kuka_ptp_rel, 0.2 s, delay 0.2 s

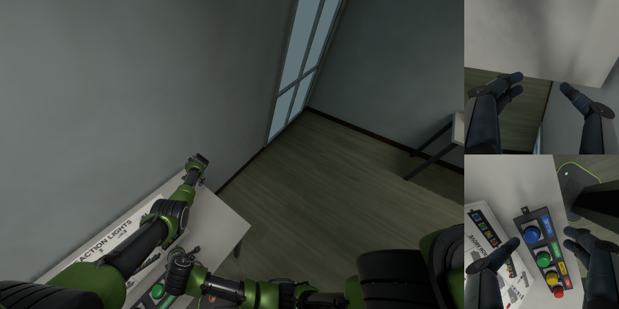R joints -74 0 97 -29 -69 -133, 246 186 173, 0 0 -100, -86 -51 0, 69, tips 0 -44 146, 12 42 146, -12 42 146. L joints -9 37 38 -40 -58 -104, 695 181 134, 0 0 -100, 65 76 0, 58, tips 0 38 145, 12 -37 147, -12 -37 146. Torso joints 841. Base. Camera 112 -4 1024, 66 -4 -75, -6 -100 0

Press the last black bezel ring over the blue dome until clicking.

R: PTP_REL {A1 0.00, A2 -0.27, A3 0.28, A4 0.01, A5 -0.01, A6 -0.01}
R: GRIP(69.1)
L: GRIP(57.8)
